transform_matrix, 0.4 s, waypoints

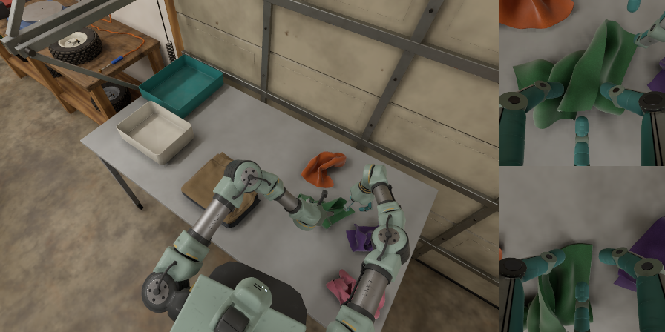R 667 -228 879, 0 0 -100, -92 -39 0, 48, tips 0 -32 146, 28 16 147, -28 16 147. L 565 -98 888, 55 -17 -82, 21 -92 33, 51, tips 0 34 146, 29 -17 146, -29 -17 146. Base. Camera 6 -46 1959, 51 23 -83, 41 -91 0
right matrix: 0.393 -0.920 0.000 0.667 -0.920 -0.393 0.005 -0.228 -0.004 -0.002 -1.000 0.879; gripper: 0.048; thumb: 0.000 -0.032 0.146; index: 0.028 0.016 0.147; middle: -0.028 0.016 0.147
left matrix: 0.810 0.212 0.547 0.565 0.355 -0.920 -0.169 -0.098 0.467 0.331 -0.820 0.888; gripper: 0.051; thumb: 0.000 0.034 0.146; index: 0.029 -0.017 0.146; middle: -0.029 -0.017 0.146
base: 0.000 0.000 0.000

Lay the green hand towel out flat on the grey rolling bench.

right matrix: 0.392 -0.920 -0.004 0.671 -0.920 -0.392 -0.005 -0.222 0.003 0.006 -1.000 0.851; thumb: 0.000 -0.032 0.147; index: 0.028 0.017 0.147; middle: -0.028 0.017 0.147
left matrix: 0.810 0.213 0.547 0.578 0.355 -0.919 -0.168 -0.097 0.467 0.331 -0.820 0.881
